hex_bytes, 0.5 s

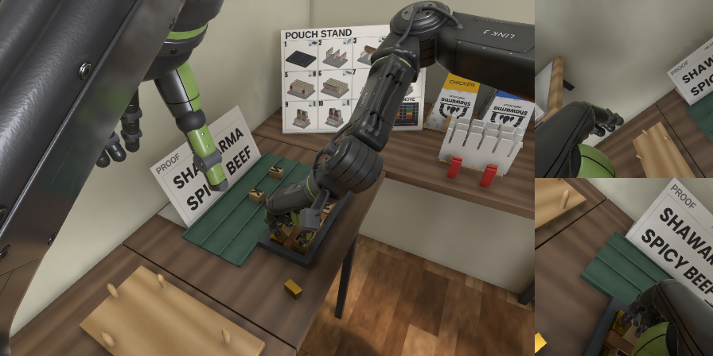R 12 469 383, 3 100 -2, -85 4 52, 25, tips 15 20 124, 15 75 126, 6 44 74, -10 40 66, -21 39 59. L -104 162 228, 0 100 0, 85 0 -53, 96, tips 15 12 123, 21 -106 124, 4 -106 125, -13 -107 122, -28 -104 102. Base. Camera 514, -4 64 77, 100 7 0

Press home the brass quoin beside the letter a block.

7FB7F683C800800800BE980080080080C7F47FD8008008008008008008008008008028047FE800800800000800800800800800800800800800800800800800800800800800800
